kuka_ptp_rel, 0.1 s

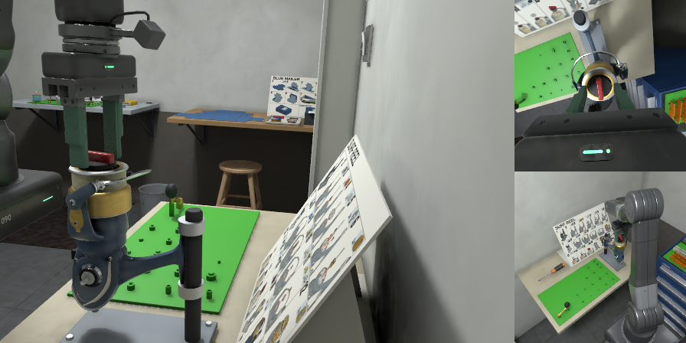R joints 26 32 83 0 65 -13, 474 -273 252, 0 0 -100, -22 -98 0, 50. Torso joints 471. Base. Camera 747 -768 373, -13 96 -25, 99 15 5

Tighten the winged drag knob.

PTP_REL {A1 -0.06, A2 -0.16, A3 0.26, A4 -0.12, A5 -0.55, A6 -0.26}
GRIP(9.9)
